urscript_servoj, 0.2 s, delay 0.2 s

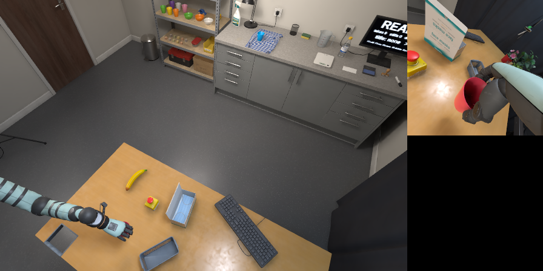R joints -16 31 82 0 -76 0, 623 197 178, 0 0 -100, 96 28 -1, 66, tips 15 6 124, 24 87 125, 5 88 125, -14 82 122, -35 82 110. Torso joints 401. Base. Camera 1153 161 1442, -30 51 -80, 86 50 0
servoj([-0.2838, 0.5463, 1.4239, 0.0016, -1.3297, -0.0019])
rq_move(79)
set_thumb([0.015, 0.006, 0.124])
set_index([0.024, 0.087, 0.125])
set_middle([0.005, 0.088, 0.125])
set_ring([-0.014, 0.082, 0.122])
set_little([-0.035, 0.082, 0.110])
set_torso([0.401])
set_base([0.000, 0.000, 0.0000])

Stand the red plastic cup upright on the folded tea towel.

servoj([-0.2845, 0.5465, 1.4240, -0.0005, -1.3301, 0.0013])
rq_move(119)
set_thumb([0.016, 0.012, 0.124])
set_index([0.024, 0.084, 0.125])
set_middle([0.005, 0.085, 0.125])
set_little([-0.035, 0.083, 0.110])
set_base([-0.023, 0.034, 0.0000])
